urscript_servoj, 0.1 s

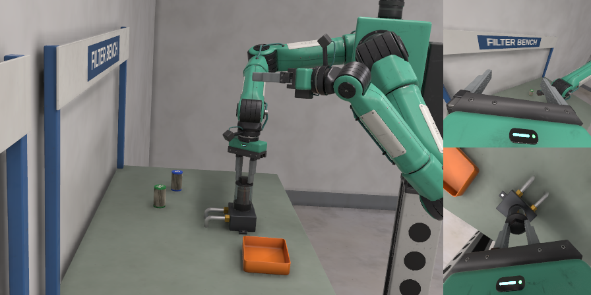R joints 80 -11 -110 85 -99 71 -151, 423 196 974, 0 0 -100, 94 -34 0, 33. L joints -32 25 71 144 -80 57 -30, 341 459 1317, 95 -29 -8, -30 -95 -9, 110. Torso joints 819. Camera 152 1789 1468, 21 -95 -24, -97 -23 7
servoj([1.3980, -0.1912, -1.9206, 1.4752, -1.7247, 1.2381, -2.6399]) # right
rq_move(179) # right
servoj([-0.5577, 0.4386, 1.2420, 2.5082, -1.3954, 1.0025, -0.5314]) # left
rq_move(0) # left
set_torso([0.819])

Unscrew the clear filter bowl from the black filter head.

servoj([1.3979, -0.1909, -1.9200, 1.4741, -1.7234, 1.2392, -2.6419]) # right
rq_move(144) # right
